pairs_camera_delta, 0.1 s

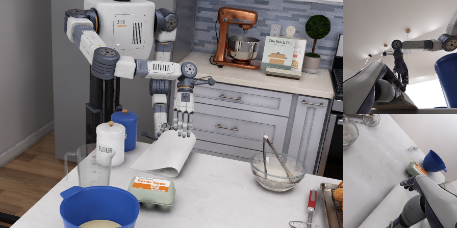R 59 55 1677, -7 93 36, 0 36 -93, 96, tips 15 -12 123, 21 106 124, 4 106 125, -13 107 122, -28 104 102. L -48 90 1875, -19 16 -97, -46 86 23, 0, tips 5 -47 122, 18 -44 123, 6 -45 63, -10 -43 56, -22 -42 51. Base. Camera 797, 7 -93 -36

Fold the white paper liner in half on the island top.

R: position x=+7 y=+23 z=+6 rotation rx=-0.6 ry=+7.9 rz=+3.1 thumb thumb_x=+0 thumb_y=+0 thumb_z=+0 index index_x=+0 index_y=+0 index_z=+0 middle middle_x=+0 middle_y=-1 middle_z=+1 ring ring_x=+0 ring_y=+0 ring_z=+0 | L: position x=+0 y=+0 z=+0 rotation rx=+0.1 ry=+0.1 rz=+0.0 thumb thumb_x=+11 thumb_y=-10 thumb_z=-3 index index_x=+2 index_y=+10 index_z=-5 middle middle_x=+0 middle_y=+0 middle_z=+1 ring ring_x=+0 ring_y=+0 ring_z=+0 little little_x=+0 little_y=+0 little_z=+0 | base forward=+0 left=+0 turn_left=+0.0
